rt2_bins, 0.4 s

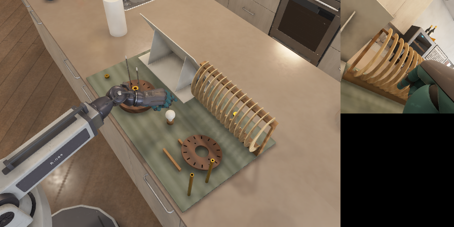R 719 66 1070, 46 -19 -87, 80 -33 50, 43, tips 15 5 122, 15 89 122, 6 36 87, -8 32 78, -18 33 70. Base. Camera 335 -505 1918, 35 49 -80, 82 -58 0

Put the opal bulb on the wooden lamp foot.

0 129 128 117 128 128 128 136 128 128 128 128 128 128 128 128 128 128 128 128 128 128 128 128 128 128
